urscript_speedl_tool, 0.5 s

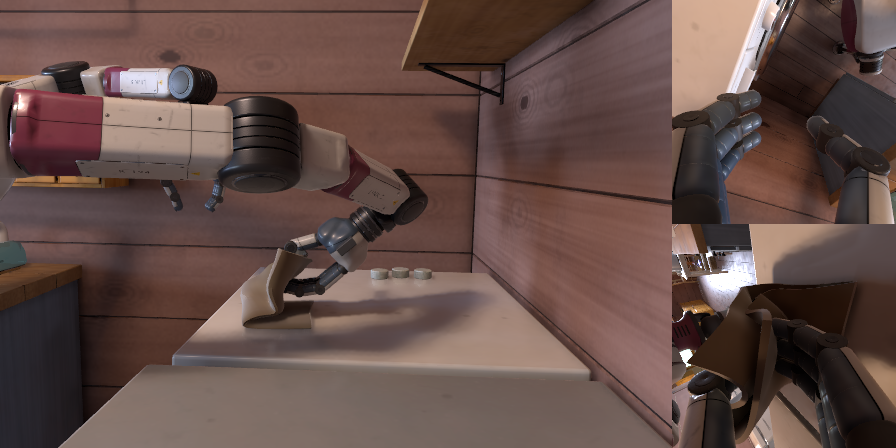R -71 210 884, -76 65 -2, 65 76 2, 4, tips 0 -23 145, 23 -5 144, 0 -2 144, -23 -4 144. L -285 91 1084, 0 100 0, -93 0 -36, 44, tips 0 32 145, 23 -30 146, 0 -30 146, -23 -31 146. Camera 262, 0 12 99, 100 -2 0

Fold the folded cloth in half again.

speedl(in_tool([0.000, 0.000, 0.000, 0.00, 0.00, 0.00]), a=5) # right
rq_move(179) # right
set_thumb([0.000, -0.057, 0.023]) # right
set_index([0.000, 0.070, 0.013]) # right
set_middle([0.000, 0.080, 0.013]) # right
set_ring([0.000, 0.073, 0.014]) # right
speedl(in_tool([0.000, 0.000, 0.000, 0.00, 0.00, 0.00]), a=5) # left
rq_move(163) # left
set_thumb([0.000, 0.000, 0.000]) # left
set_index([0.000, 0.000, 0.000]) # left
set_middle([0.000, 0.000, 0.000]) # left
set_ring([0.000, 0.000, 0.000]) # left
